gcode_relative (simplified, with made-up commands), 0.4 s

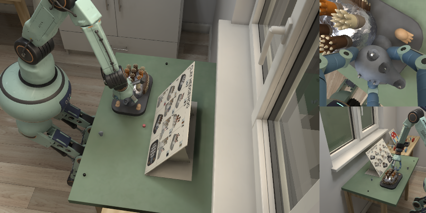R 344 -15 88, 6 43 -90, -8 -90 -44, 45, tips 0 -31 146, 27 15 146, -26 15 146. Base. Camera 587 -961 1210, -6 62 -78, 99 13 2

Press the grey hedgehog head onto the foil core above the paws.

G91 G1 X-0.4 Y-0.7 Z-2.3 A0.0 B0.0 C0.0 S30.1
M100 (index) -1.1 0.5 0.0
M100 (middle) -0.9 0.3 1.2
